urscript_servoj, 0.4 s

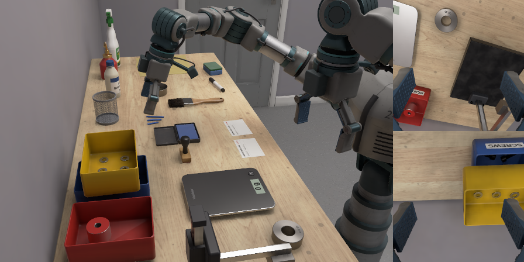R joints 131 40 -110 77 -79 87 -132, 621 -295 205, 30 -7 -95, 24 97 1, 96. L joints 130 31 -80 90 -59 115 -112, 432 134 301, 0 0 -100, 0 100 0, 96. Torso joints 272. Base. Camera 869 533 637, -37 -77 -51, -90 43 1
servoj([2.2905, 0.7012, -1.9184, 1.3490, -1.3720, 1.5188, -2.3076]) # right
rq_move(0) # right
servoj([2.2635, 0.5458, -1.4040, 1.5636, -1.0286, 2.0084, -1.9565]) # left
rq_move(0) # left
set_torso([0.272])
set_base([0.000, 0.000, 0.0000])

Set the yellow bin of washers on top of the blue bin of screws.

halt
